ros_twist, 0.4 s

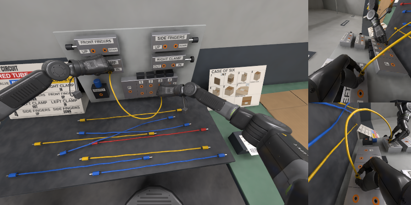R 624 -40 85, 70 21 -69, -11 98 18, 1, tips 13 36 124, 16 58 126, 6 45 62, -10 43 56, -22 42 51. L 593 217 266, 74 -11 -67, -17 92 -34, 1, tips 14 -36 124, 17 -58 126, 6 -45 63, -10 -43 55, -22 -42 51. Base. Head 0 48. Camera 63 -1 620, 67 0 -74, 0 -100 0

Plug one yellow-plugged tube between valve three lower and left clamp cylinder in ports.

right_twist: {linear: {x: -0.023, y: 0.003, z: -0.002}, angular: {x: 0.00, y: 0.00, z: 0.00}}
right_gripper: {position: 0.000}
right_thumb: {thumb_x: 0.000, thumb_y: 0.000, thumb_z: 0.000}
right_index: {index_x: 0.000, index_y: 0.000, index_z: 0.000}
right_middle: {middle_x: 0.000, middle_y: 0.000, middle_z: 0.000}
right_ring: {ring_x: 0.000, ring_y: 0.000, ring_z: 0.000}
right_little: {little_x: 0.000, little_y: 0.000, little_z: 0.000}
left_twist: {linear: {x: -0.021, y: -0.009, z: 0.001}, angular: {x: 0.00, y: 0.00, z: 0.00}}
left_gripper: {position: 0.000}
left_thumb: {thumb_x: 0.000, thumb_y: 0.000, thumb_z: 0.000}
left_index: {index_x: 0.000, index_y: 0.000, index_z: 0.000}
left_middle: {middle_x: 0.000, middle_y: 0.000, middle_z: 0.000}
left_ring: {ring_x: 0.000, ring_y: 0.000, ring_z: 0.000}
left_little: {little_x: 0.000, little_y: 0.000, little_z: 0.000}
cmd_vel: {linear: {x: 0.000, y: 0.000}, angular: {z: 0.000}}
head: {pan: 0.00, tilt: 0.00}
